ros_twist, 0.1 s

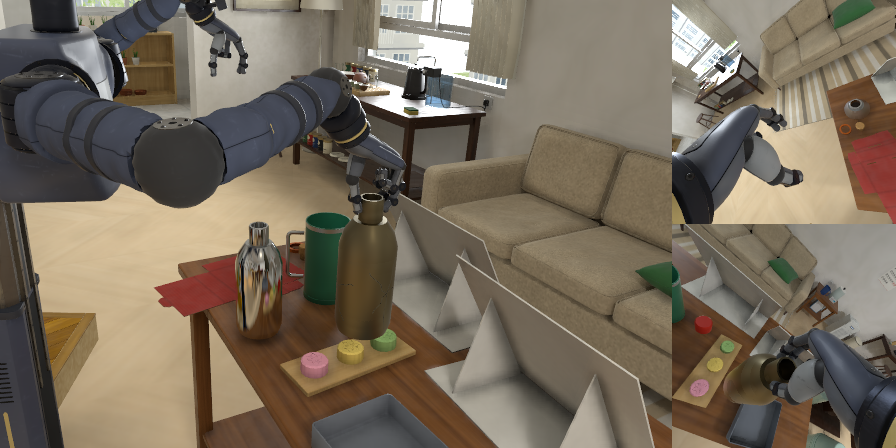R 561 -213 402, 0 0 -100, 95 32 0, 33, tips 16 21 124, 24 69 125, 6 70 125, -10 42 56, -22 42 51. L 349 485 521, 0 0 -100, -80 -61 0, 76, tips 15 -1 124, 23 -92 125, 6 -93 125, -10 -40 66, -21 -39 60. Camera 297 -1121 749, 20 90 -38, 98 -20 5

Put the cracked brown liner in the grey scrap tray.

right_twist: {linear: {x: -0.008, y: -0.225, z: -0.078}, angular: {x: 0.02, y: 0.00, z: -0.11}}
right_gripper: {position: 0.019}
right_thumb: {thumb_x: 0.000, thumb_y: 0.000, thumb_z: 0.000}
right_index: {index_x: 0.000, index_y: 0.000, index_z: 0.000}
right_middle: {middle_x: 0.000, middle_y: 0.000, middle_z: 0.000}
right_ring: {ring_x: 0.000, ring_y: 0.000, ring_z: 0.000}
right_little: {little_x: 0.000, little_y: 0.000, little_z: 0.000}
left_twist: {linear: {x: 0.000, y: 0.000, z: 0.000}, angular: {x: 0.00, y: 0.00, z: 0.00}}
left_gripper: {position: 0.075}
left_thumb: {thumb_x: 0.000, thumb_y: 0.000, thumb_z: 0.000}
left_index: {index_x: 0.000, index_y: 0.000, index_z: 0.000}
left_middle: {middle_x: 0.000, middle_y: 0.000, middle_z: 0.000}
left_ring: {ring_x: 0.000, ring_y: 0.000, ring_z: 0.000}
left_little: {little_x: 0.000, little_y: 0.000, little_z: 0.000}
